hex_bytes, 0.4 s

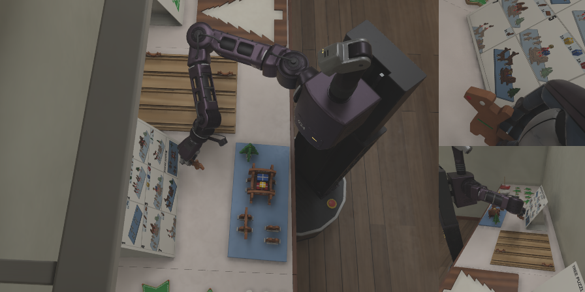R -92 1405 502, 0 100 -2, -74 -2 -67, 6, tips 12 30 105, 20 48 105, 5 48 105, -9 35 52, -18 33 47. Base. Camera 1485, 0 93 37, 100 0 0

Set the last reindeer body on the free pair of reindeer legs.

8227E87E97F47F3801FFF80B82F7EC7F87EB7FA8027F67FB8018037ED7FB7FF7ED526A827FE
